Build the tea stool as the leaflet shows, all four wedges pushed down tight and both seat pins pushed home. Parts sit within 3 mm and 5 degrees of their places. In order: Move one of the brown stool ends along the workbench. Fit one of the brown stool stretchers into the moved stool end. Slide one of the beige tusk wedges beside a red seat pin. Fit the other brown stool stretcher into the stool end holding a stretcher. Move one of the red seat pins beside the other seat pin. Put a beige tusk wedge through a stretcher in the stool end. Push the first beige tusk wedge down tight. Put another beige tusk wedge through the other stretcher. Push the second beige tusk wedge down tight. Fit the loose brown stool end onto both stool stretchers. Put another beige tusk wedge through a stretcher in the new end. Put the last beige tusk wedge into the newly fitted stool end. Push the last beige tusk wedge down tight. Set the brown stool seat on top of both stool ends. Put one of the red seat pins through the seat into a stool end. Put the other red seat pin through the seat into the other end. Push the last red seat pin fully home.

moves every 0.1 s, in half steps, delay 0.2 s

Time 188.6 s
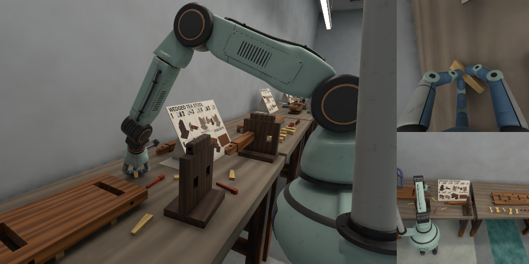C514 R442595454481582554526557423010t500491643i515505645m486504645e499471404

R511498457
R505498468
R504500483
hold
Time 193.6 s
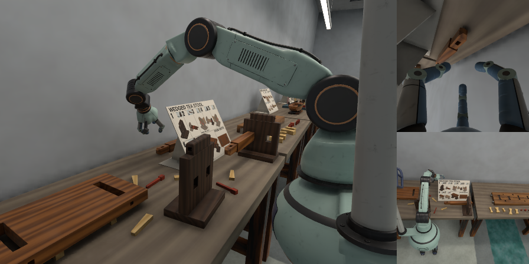C514 R452565511512571569414473543054t500465647i531517646m469517647e506479424

R520550535508532523500
R516554528506526520500
R510546515503514512500
R501534502
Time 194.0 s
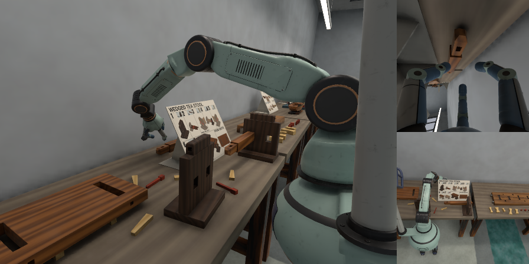C514 R457575519517570569435455561054t500465647i531517646m469517647e506490430

R498518497
hold
hold
hold
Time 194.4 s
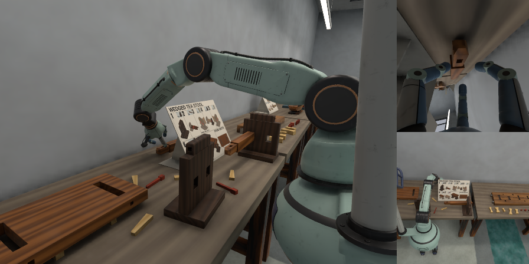C514 R457581520517570569439452563054t500465647i531517646m469517647e505493430

R503520501
R503540501
R503542501
R501530502
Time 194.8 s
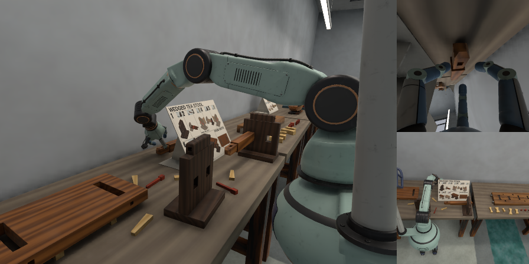C514 R458586520517570569439452563054t500465647i531517646m469517647e505496431

R501518502
hold
hold
Rt500506500i495498500m506497500
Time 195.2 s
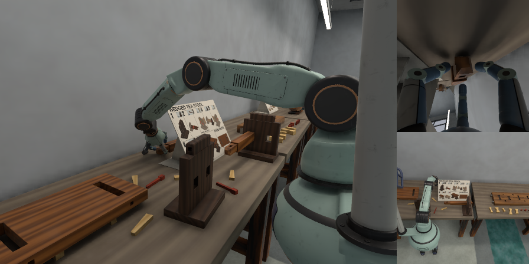C514 R458590520517570569439452563054t500465647i531517646m469517647e504500431

Rt500512500i490495500m511494500
Rt500512500i490495500m511494500
Rt500511500i490494500
Rt500500499i496498500m505497500
Rt500503499i497498499m504498499
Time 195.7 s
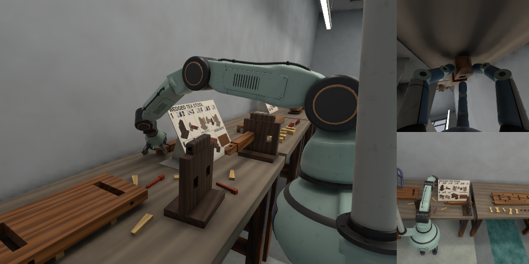C514 R458590520517570569439452563034t500476647i522513647m479512647e504500431

Rt500508496i492494495m509495495
Rt500511496i489493494m510494494
R498498497t500506498i494495497m504498498
R493498485i494494497
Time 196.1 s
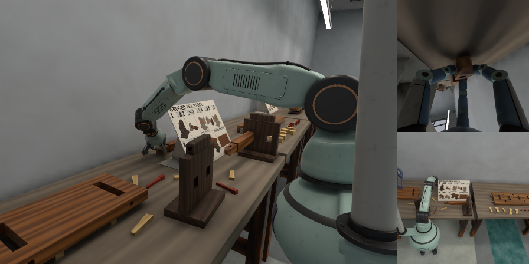C514 R458590520517570569439452563026t500477646i520513646m486508645e504500431

R485498474498500501500i496493497m498501501
R483498466
R482498464498500501500
R475498454497500502500
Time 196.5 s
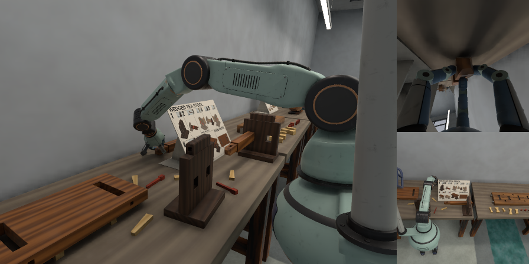C514 R456590516517571569439453563024t500478646i520513646m488507643e503498429

R469498441496500500500
R465496435496500500500
R466498434495500503500
R465498432495500503500
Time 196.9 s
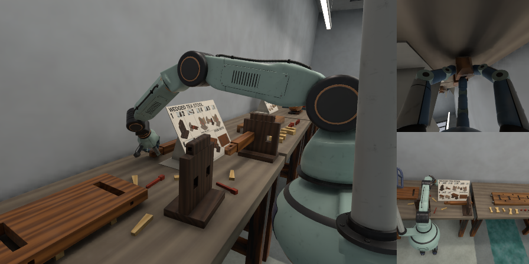C514 R450590505516572567439454564024t500478646i521513646m487507643e500496423

R463498431494500502500
R464496433
R464494437497498502500i493494497m501500500
R466496436495498503500t500507497i492493496m502499499
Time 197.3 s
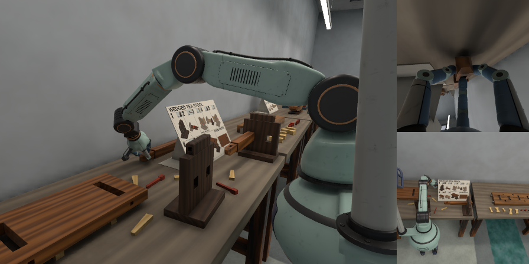C514 R442590490515575565440455566024t500478646i521512646m488507643e496494416

R468500435494500502500t500508497i490492495m504498498
R468502435494500502500t500509496i488491494m505497497
R468502435494500502500t500510496i487490494m506497497
R468500435495500503500t500511495i486489492m505497497
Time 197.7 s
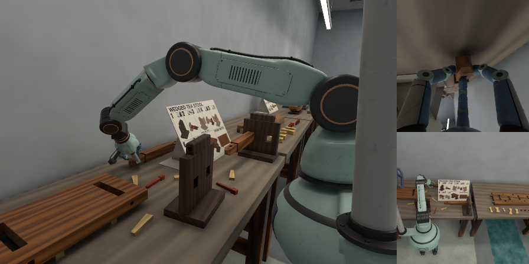C514 R435589476513577562440456567022t500478646i520513646m490506642e493494409

R465502435495498503500m503498499
R463504436t500512495m500499500
R463502438497500502500i488488493
R470500450497500502500
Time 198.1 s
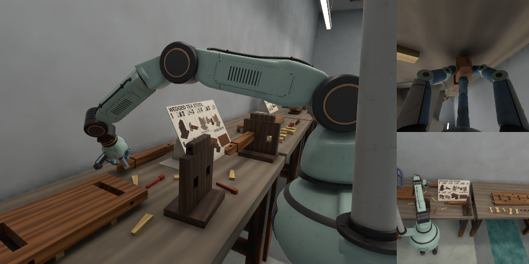C514 R427590461512580559440458568018t500478646i519513645m494504640e490496402

R482500464497500502500
R492498484i488486493
R497498495
hold
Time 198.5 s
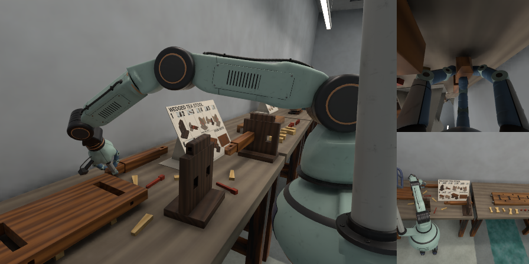C514 R421590452511581558441459569018t500479646i519513645m494504640e488498398

hold
Rt500509497i490491495m499500501
R500500500500500500500t500503499i497496498
Rt500499500i501500500m499501500
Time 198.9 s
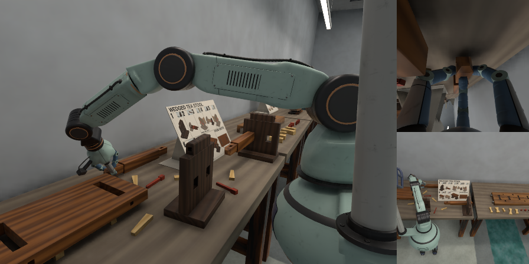C514 R421590451511581558441459569018t500479646i519513646m494504640e488498398

Rt500497500i503501500m497502500
Rt500495500i504502500m495502501
Rt500489500i510505500m484509504
Rt500491500i509504500m483509505
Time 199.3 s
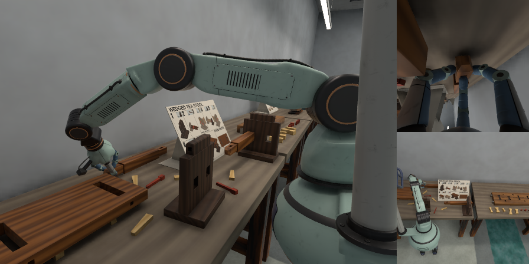C514 R421590451511581558441459569024t500475646i522514646m492506641e488498398

Rt500495500i505501500m485508504
Rm488506503
Rm494503502
Ri499499501
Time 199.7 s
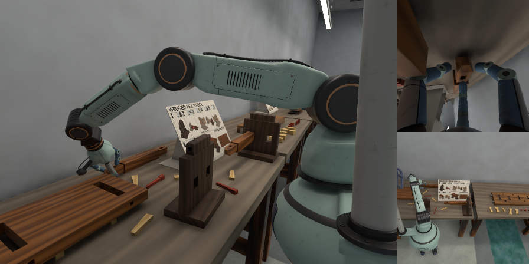C514 R421590451511581558441459569048t500467647i529517646m475515645e488498398

hold
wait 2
R500476500
R501452502499498498500
R510444515490496495500
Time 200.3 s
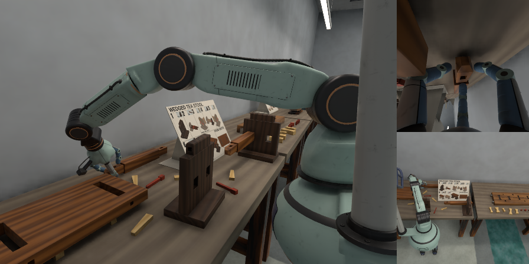C514 R421590451511581558441459569050t500467647i528516647m472516647e489497398

R520452530480494491500t500494500i505503500m495503500
R526462540476490492500t500493500i506504500m493504500
R531470544471488492500
R530476547471486495500m497502500
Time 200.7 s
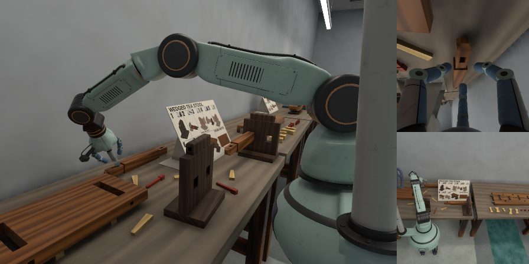C514 R424579456512586550436468570054t500464647i530517647m470518647e492487403

R527482549471484500500t500495500i505503500m496502500
R524490549471482502500t500493500i506503500m494503500
R523492550473480506500
R523502554476480511500
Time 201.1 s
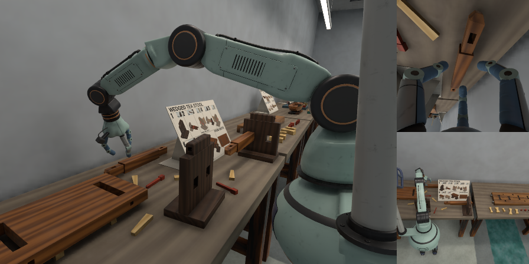C514 R430574466509594531427485567067t500458647i536521647m464521647e498482414

R522510560478478514500
R520514564482478516500
R520516564486480519500
R515512550491486515500
